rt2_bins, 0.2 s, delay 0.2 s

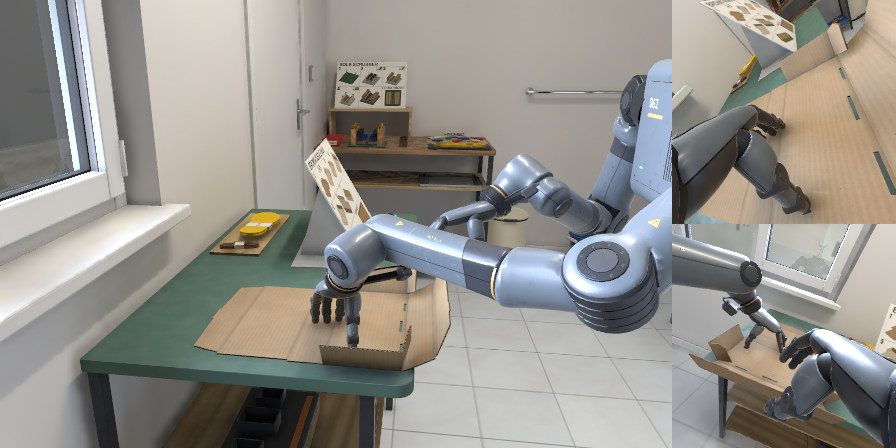R 452 -29 126, 17 36 -92, 98 -2 18, 60, tips 17 8 123, 27 85 124, 6 85 124, -16 85 121. L 644 56 16, 2 -3 -100, -43 90 -4, 96, tips 17 13 121, 29 -106 123, 6 -107 124, -18 -107 121. Base. Camera 514 919 489, 15 -94 -29, -99 -16 -1

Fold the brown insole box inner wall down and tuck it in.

0 115 128 125 123 109 126 94 128 128 128 128 128 128 128 128 128 128 128 128 128 128 128 128 128 128 21 128 128 128 128 128 128 128 128 128 128 128 128 128 128 128
